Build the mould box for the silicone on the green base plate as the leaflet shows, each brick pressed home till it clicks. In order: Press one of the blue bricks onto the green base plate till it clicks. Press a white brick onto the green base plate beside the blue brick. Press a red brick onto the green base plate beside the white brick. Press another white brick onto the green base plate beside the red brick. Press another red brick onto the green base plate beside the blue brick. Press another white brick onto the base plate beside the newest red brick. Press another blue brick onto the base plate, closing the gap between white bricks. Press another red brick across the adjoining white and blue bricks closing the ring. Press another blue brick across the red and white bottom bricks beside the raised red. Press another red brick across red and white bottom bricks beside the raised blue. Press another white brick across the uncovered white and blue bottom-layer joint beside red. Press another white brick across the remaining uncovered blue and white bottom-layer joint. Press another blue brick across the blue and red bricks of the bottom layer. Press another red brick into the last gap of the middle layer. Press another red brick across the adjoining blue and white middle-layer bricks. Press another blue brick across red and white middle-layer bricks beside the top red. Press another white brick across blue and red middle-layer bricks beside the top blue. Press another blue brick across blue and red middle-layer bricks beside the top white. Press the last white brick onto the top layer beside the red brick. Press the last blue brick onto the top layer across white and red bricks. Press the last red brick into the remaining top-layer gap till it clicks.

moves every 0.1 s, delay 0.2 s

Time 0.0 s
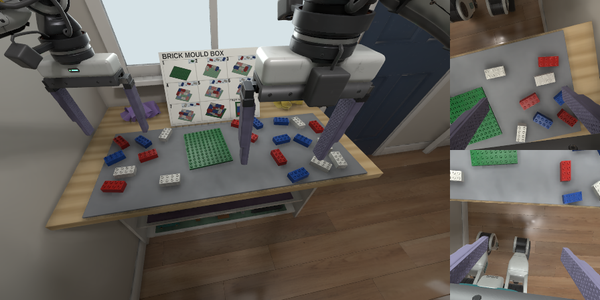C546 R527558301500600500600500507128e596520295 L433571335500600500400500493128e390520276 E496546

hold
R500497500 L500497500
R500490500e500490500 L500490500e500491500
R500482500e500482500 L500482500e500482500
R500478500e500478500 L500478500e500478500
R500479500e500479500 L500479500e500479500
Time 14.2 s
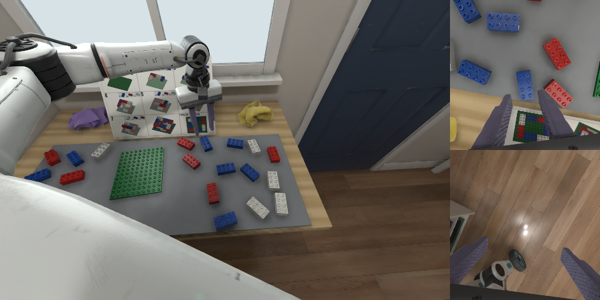C550 R636605228500600500538500408128e617534156 L483612363500600500408500460045e420536322 E522551

L501527496e502508500
L500528497e502510500
L500525498
L500518500
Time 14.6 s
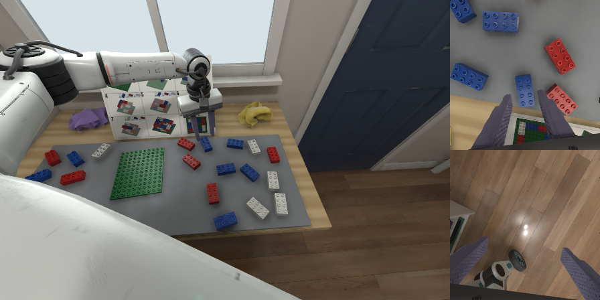C550 R636606229500600500538500408128e617534156 L483620361500600500408500461045e420539322 E522551

L499511501
L499506500500500500460
L500503500500500500460
L500501500500500500460
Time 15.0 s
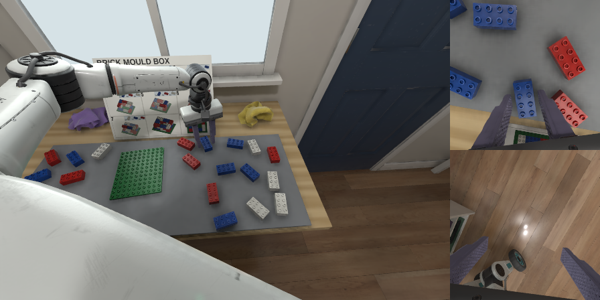C550 R636605228500600500538500408128e617534156 L483628361500600500408500461045e421542322 E522551

hold
hold
L500500500500500500490
L500498500500500500490
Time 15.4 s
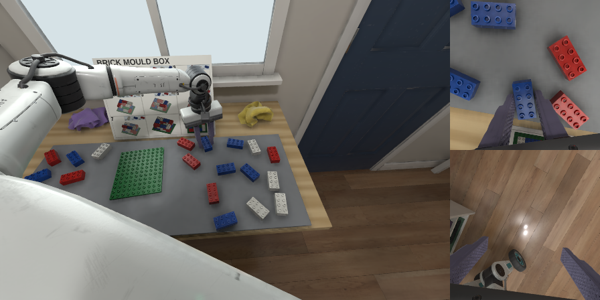C550 R636605228500600500538500408128e617534156 L483629361500600500408500461031e421543322 E522551

L500489501500500500490
L499479500501499500500
L493473492500493500500
L483472482500485500500
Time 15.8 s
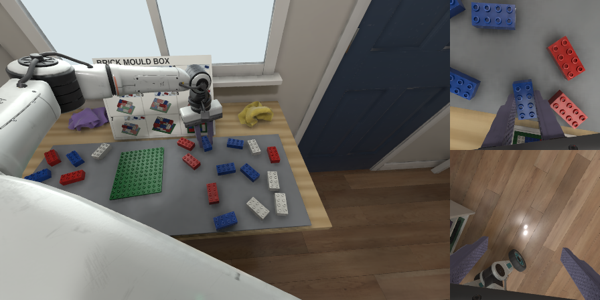C550 R636605228500600500538500408128e617534155 L483627361500600500408500461030e421542322 E522551

L471480472500477500500
L463491465499472500500
L461498463498469500500
L463500465499468500500
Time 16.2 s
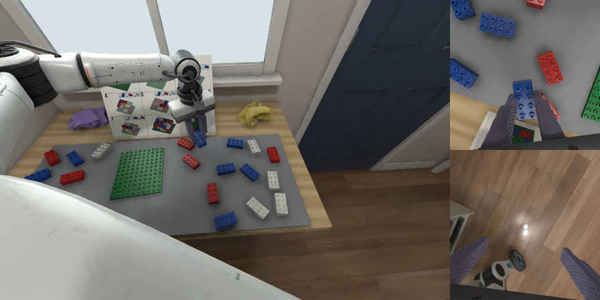C550 R636605228500600500538500408128e617534156 L476616354500600501418501442030e410537318 E522551

L465500466499468500500
L465501466499468500500
L464502465499467500500
L463503464499468500500
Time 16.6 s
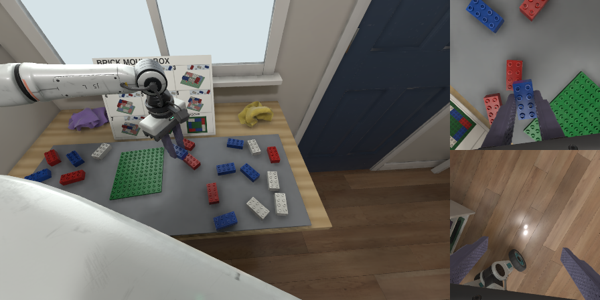C550 R636605228500600500538500408128e617534156 L459616339500600501454501411030e392537306 E522551

L466504466499472500500
L470506470499476501500
L477509477499483501500
L483510484499490500500
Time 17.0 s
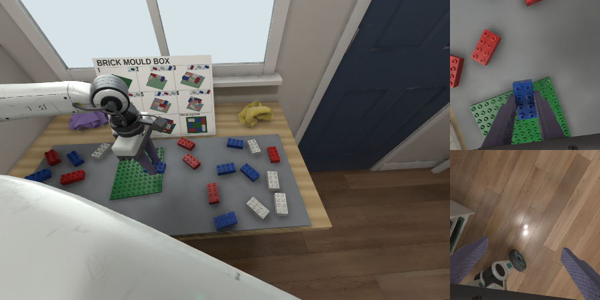C550 R636605228500600500538500408128e617534156 L444617324501600501499501400030e377536289 E522551

L491506492499495500500
hold
hold
hold
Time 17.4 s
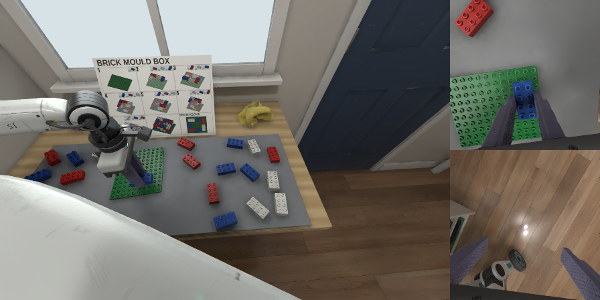C550 R636605228500600500538500408128e617534156 L436620316500600500518500402030e372535280 E522551

L501505501
L502510502500501500500
L502512503
L502513503
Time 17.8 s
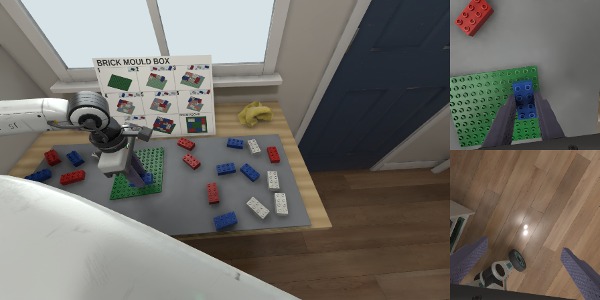C550 R636605228500600500538500408128e617534156 L436621317500600500518500402030e373535281 E522551

L501511502
L501507500
L500503497
L500502495
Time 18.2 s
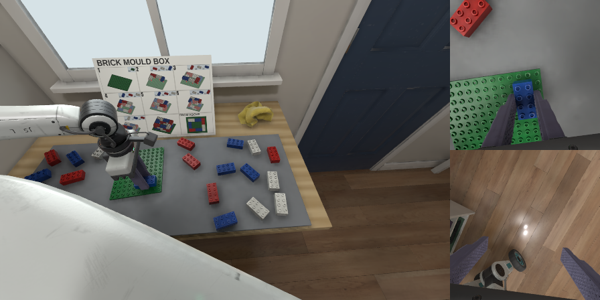C550 R636605228500600500538500408128e617534156 L437626318500600500517500401030e374536283 E522551

L499502500
L497502505
L498502501
L500502495
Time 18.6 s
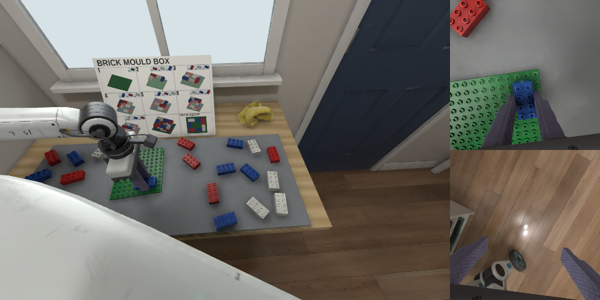C550 R636605229500600500538500408128e617534156 L437627317500600500517500401030e374536283 E522551

L501502496
L500503502
L500509503
L500516502
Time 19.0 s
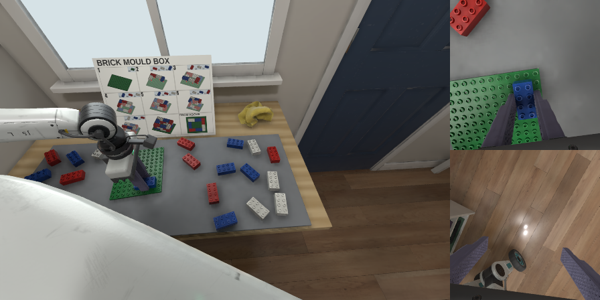C550 R636605228500600500538500408128e617534156 L436627317500600500517500401030e374536283 E522551

L500515501
hold
hold
L500513501
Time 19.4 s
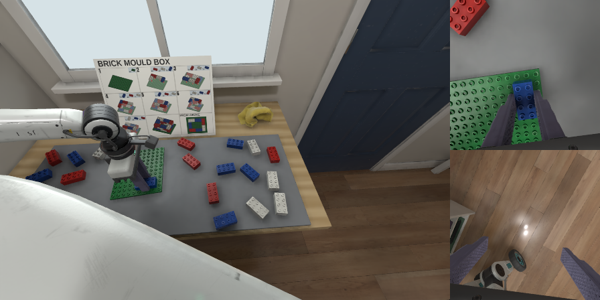C550 R635606229500600501538501408128e617534156 L436628318499600500517500401030e374537285 E522551

L500512501
L501507502
L501502502500500499515
L501501502
hold
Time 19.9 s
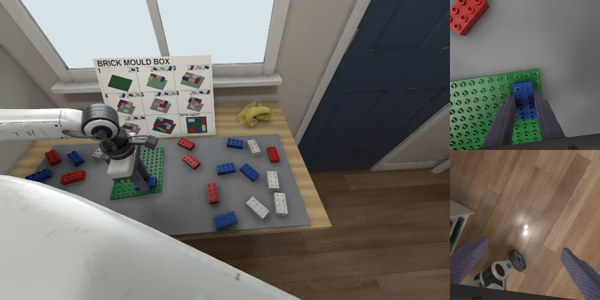C550 R636606229500600500538500408128e617534156 L436628317499600500517500401030e374536284 E522551

hold
L500498500
L500488500
L498476501500499500500
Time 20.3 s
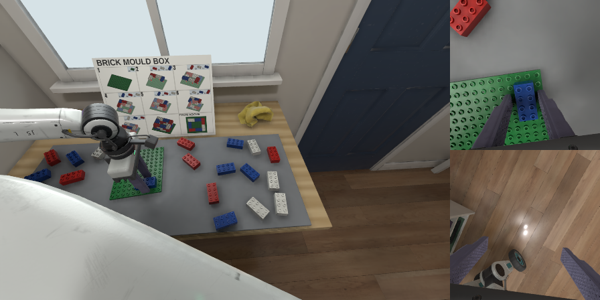C550 R636605228500600500538500408128e617534156 L437628318500600500517500401045e374536283 E522551

L490465506500492500500
L480461513500483500500
L466472523500475500500e493499483
Re501503500 L454486532499470500500e494503485
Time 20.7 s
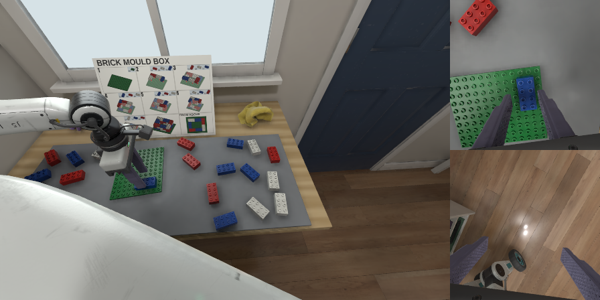C550 R636605228500600500538500408128e617534156 L435618319500600500522500402045e372535280 E522551

L447495536499467500500
L446499536500465501500
L447501535500465501500
L448502535501466501500
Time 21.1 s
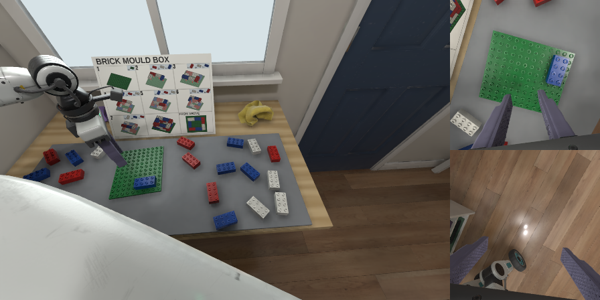C550 R636604228500600500538500408128e617533155 L417609331501600499561499420045e370534273 E522551

L452502532501471501500
L458502528500477501500
L467503522500483502500
L476503516501489502500
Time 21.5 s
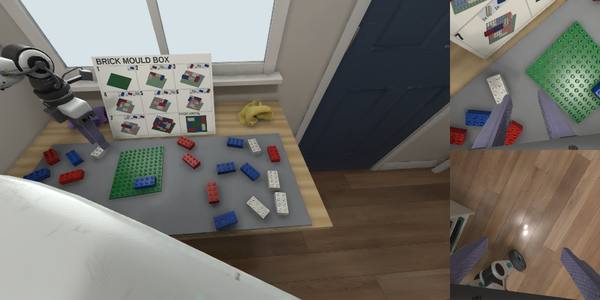C550 R636604228500600500538500408128e617533155 L395609346501600499591498459045e370534275 E522551

L487502509
L496501503501499501500
hold
L500501500
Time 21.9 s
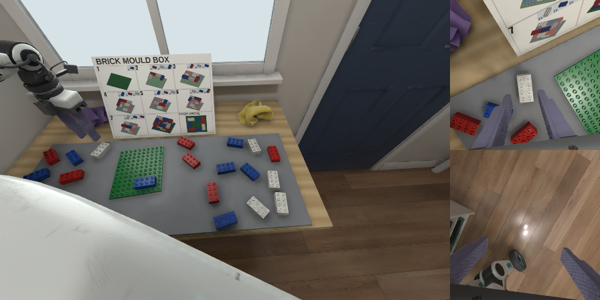C550 R636604228500600500538500408128e617533155 L384610353501600499597499476045e372534280 E522551

L500503500
L500513498500502500500
L501524497500504500500
L501529498
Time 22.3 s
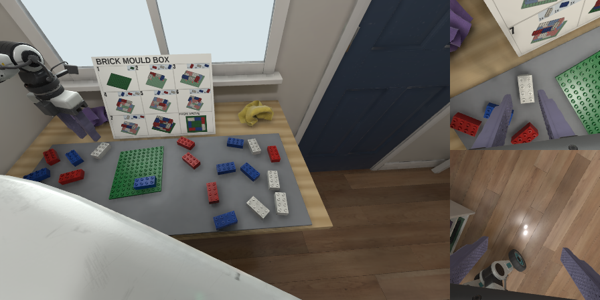C550 R636604228500600500538500408128e617533155 L384611353500600500597500476045e372534279 E522551

L501528500
L501523500
L500518499
L500512499
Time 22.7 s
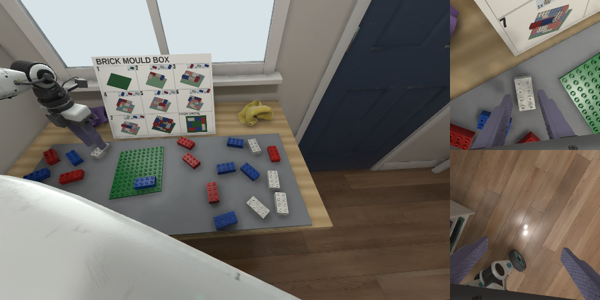C550 R636604228500600500538500408128e617533155 L384622352500600500596500473045e373535281 E522551

L500507500500501500460
L500503501500500500460
L500501501500500500460
hold
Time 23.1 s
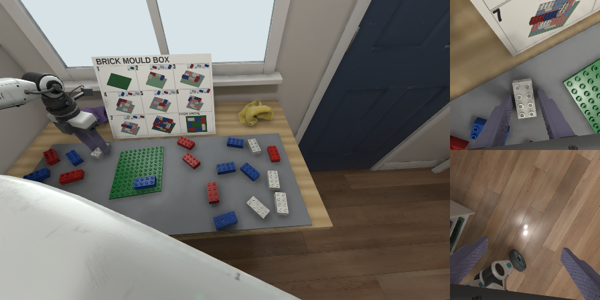C550 R636604228500600500538500408128e617533155 L384628352500600500596500472045e373536282 E522551

hold
L500500500500500500469
L500498500
L500489499
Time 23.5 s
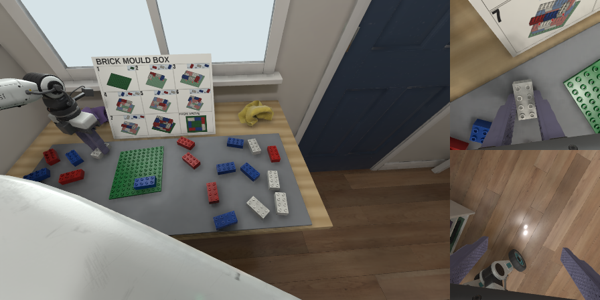C550 R636604228500600500538500408128e617533155 L384628352500600500596500472030e374536282 E522551

L502478498500499500500
L513472494500497500500
L525473490500494500500
L538481484500491500500
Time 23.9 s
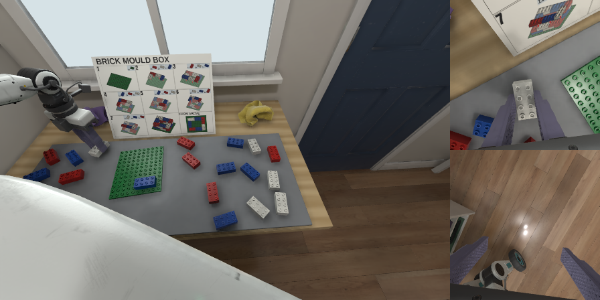C550 R636604228500600500538500408128e617533155 L385623352500600500596500473030e373535281 E522551

L547490480499489500500
L552495479499487499500
L553498478499486499500
L553500478499486499500
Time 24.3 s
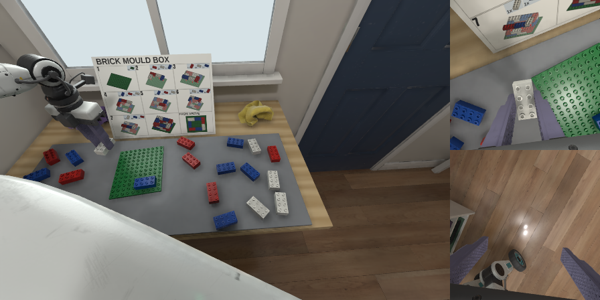C550 R636604228500600500538500408128e617533156 L400615346499600501599501485030e371534277 E522551

L552501479500487499500
L548504481500489499500
L542507483499491500500
L532510486499493500500
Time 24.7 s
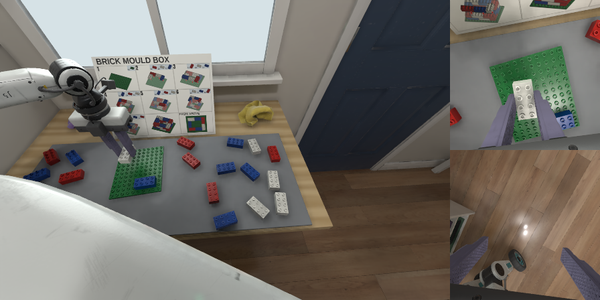C550 R636604228500600500538500408128e617533156 L423614336500600501600500506030e373534281 E522551

L522511490500496499500
L511507495500498499500
L503502498
hold
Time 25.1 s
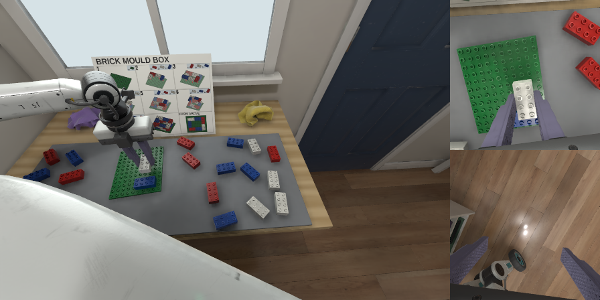C550 R636604228500600500538500408128e617533155 L437618330500600500599500516030e376537288 E522551

L500500500
L500501501
L501504502
L501507503
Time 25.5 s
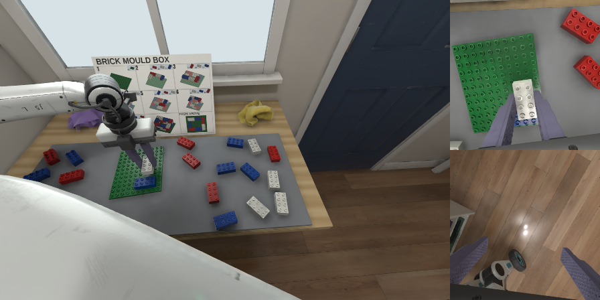C550 R636604228500600500538500408128e617533156 L438618329500600500599500517030e377537288 E522551

L500509502
L499510500
L499511498
L499510497
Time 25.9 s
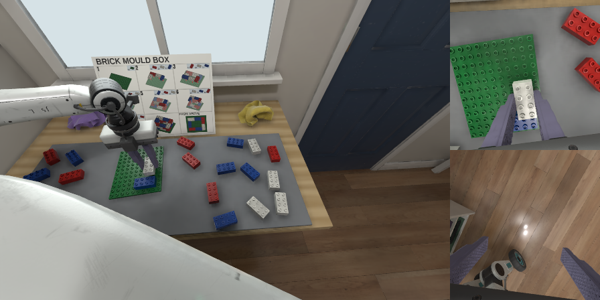C550 R636604228500600500538500408128e617533155 L438622330500600500599500517030e377538289 E522551

L499508498
L499506500
L502503500e502499504
L504503501e503499505
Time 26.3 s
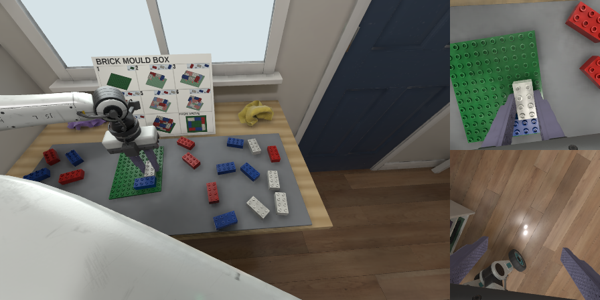C550 R636604228500600500538500408128e617533156 L438625329500600500599500517030e377539289 E522551

L502504500e502500503
L498504499
L498510500
L499516501
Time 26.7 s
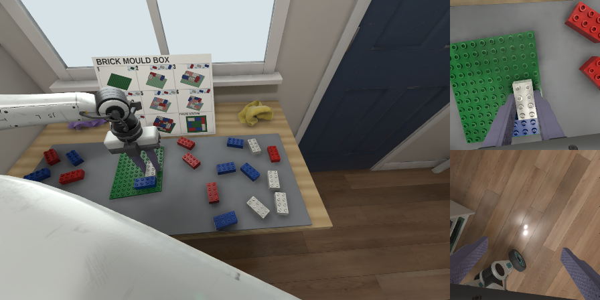C550 R636604228500600500538500408128e617533156 L438626330500600500599500517030e378538290 E522551

L500516501
hold
L499514500
hold
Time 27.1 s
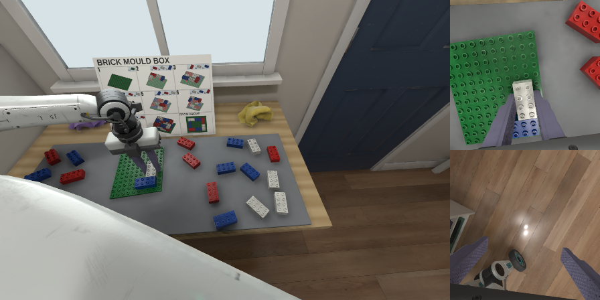C550 R635605229500600501538501408128e617533156 L438627331500600500599500517030e378539291 E522551

L499513500
L499509501
L499505502499500500515
L499504502
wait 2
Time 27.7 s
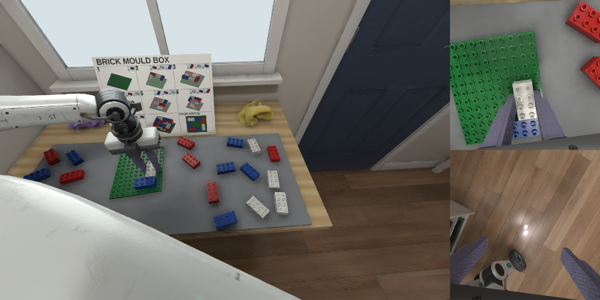C550 R636604229500600500538500408128e617533156 L438627330500600500599500517030e378539291 E522551

L500502501
hold
L501500501
L501491501
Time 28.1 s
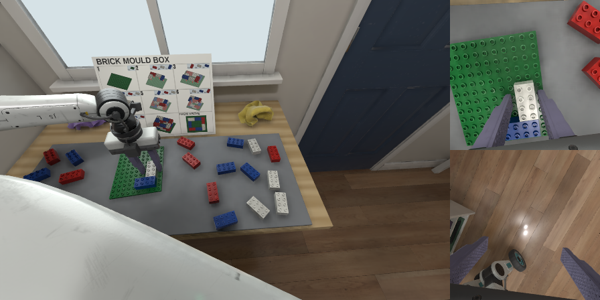C550 R636604229500600500538500408128e617533156 L438627330500600500599500517045e378539290 E522551

L502479500
L508467497
L518462493
L533471487500499500500
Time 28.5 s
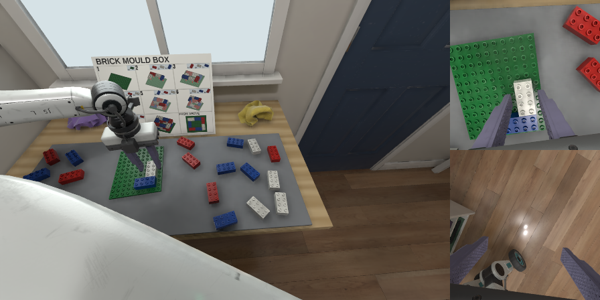C550 R636604228500600500538500408128e617533155 L439621330500600500599500517045e378538290 E522551

L545484483
L551494481e529502536
L553498481e535502538
L554498481500499500500
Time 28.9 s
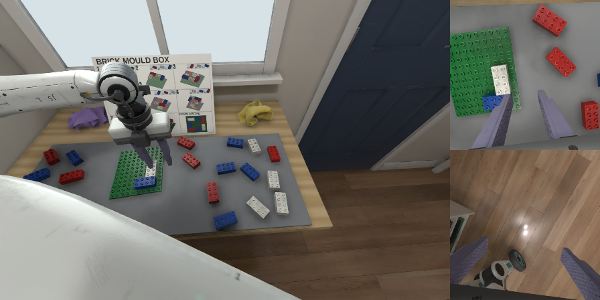C550 R636604228500600500538500408128e617533156 L454610324500600500598500518045e382538296 E522551

L553499479
L549501480
L544502482
L534503485499499499500
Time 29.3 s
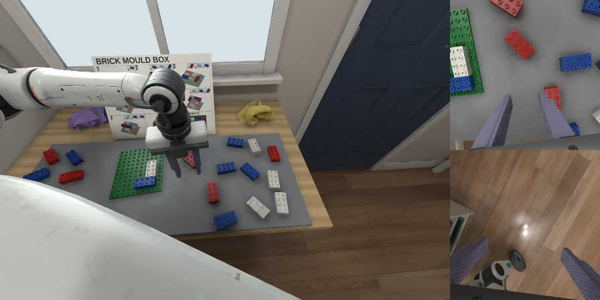C550 R636604228500600500538500408128e617533155 L477609315499600500598501519045e400540313 E522551

L524504489
L513503495500500499500
L504501498
L500500500
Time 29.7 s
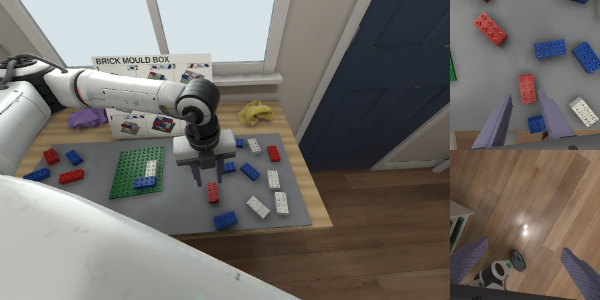C550 R636604228500600500538500408128e617533156 L491611309500600500598500520045e416542320 E522551

hold
hold
L500500500
L500506499
L501516499500501500500
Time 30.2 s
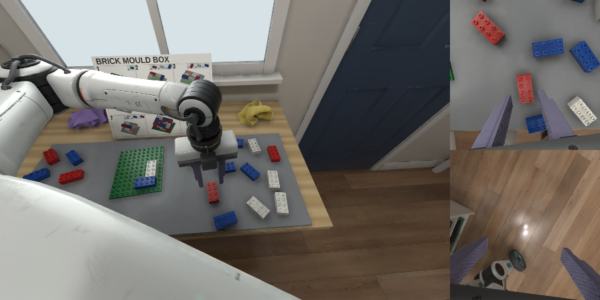C550 R636604228500600500538500408128e617533155 L491611309500600500598500519045e417543321 E522551

L501524499
L501528500
L500527500
L500522500e500506499
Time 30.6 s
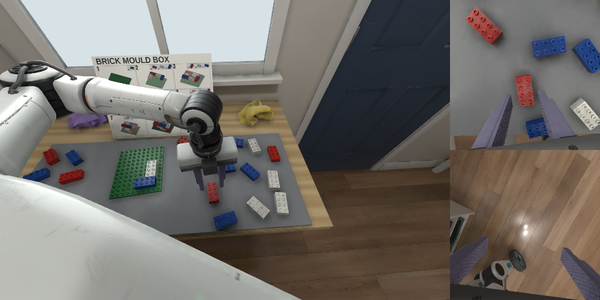C550 R636604228500600500538500408128e617533155 L491617309500600500598500519045e417546320 E522551

L500515501
L500509501
L500506500
hold
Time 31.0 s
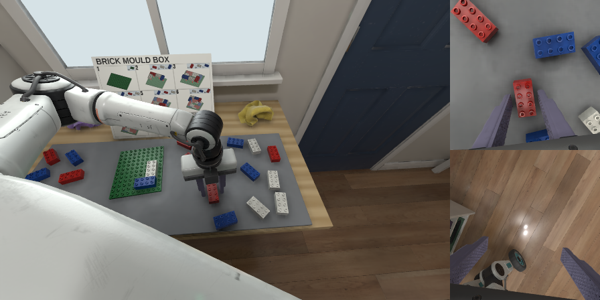C550 R636604228500600500538500408128e617533155 L491627309500600500598500519045e418549320 E522551

hold
L500500500500500500460
L500500500500500500460
L500500500500500500460
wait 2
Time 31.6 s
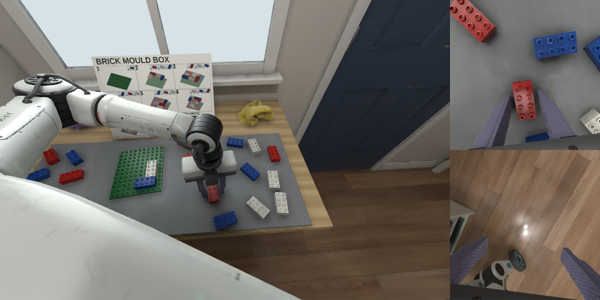C550 R636604228500600500538500408128e617533155 L492628309500600500598500518045e418550320 E522551

L500500500500500500469
L500498500
L500489500
L499478500
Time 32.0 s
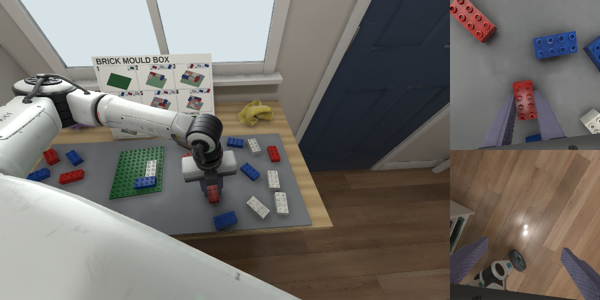C550 R636604228500600500538500408128e617533155 L491628309500600500598500518030e418550320 E522551

L490471505
L479471512
L468480520
L461491526
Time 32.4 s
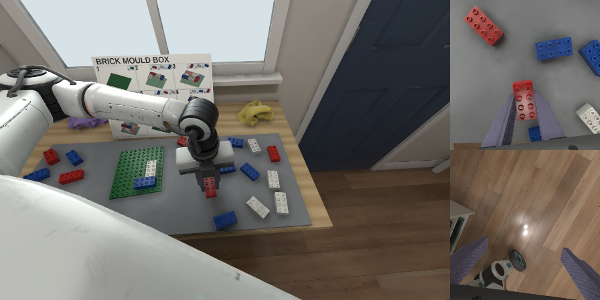C550 R636604228500600500538500408128e617533156 L488618311500600500598500518030e415546320 E522551

L457498530
L456500532500501500500
L454501531
L452501531
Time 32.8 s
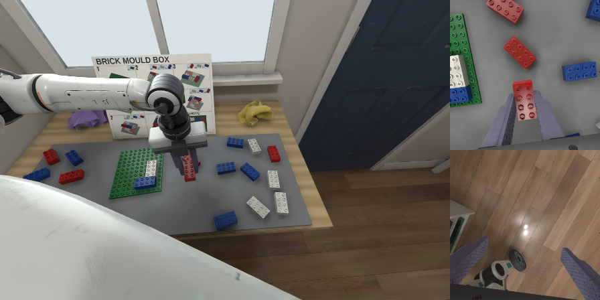C550 R636604228500600500538500408128e617533155 L471614322501600500598499518030e399542312 E522551

L453502531
L455503531
L459505527
L465507522
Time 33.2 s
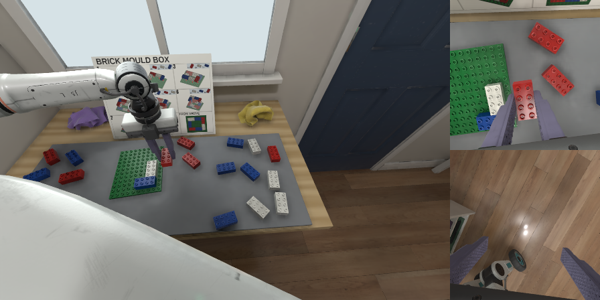C550 R636604228500600500538500408128e617533155 L451615336501600499598499518030e386539301 E522551

L474509516
L482509512
L490506506
hold
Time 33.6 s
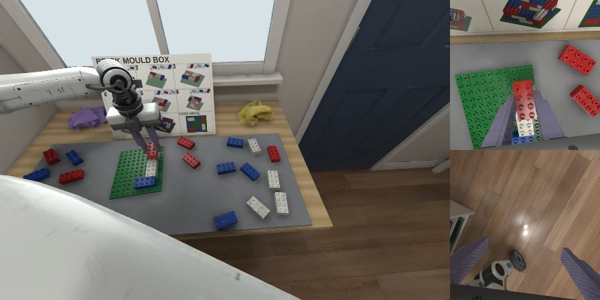C550 R636604228500600500538500408128e617533155 L437618345501600499598499518030e382539296 E522551

L500500500
Le501496502
hold
hold
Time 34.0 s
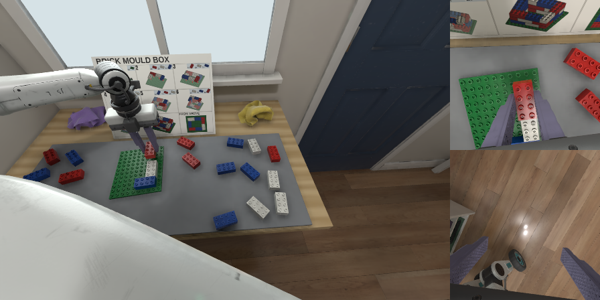C550 R636604228500600500538500408128e617533156 L436619346500600500598500517030e382539295 E522551

hold
L500503500500501500500
L499506500
L499509500
L499510500
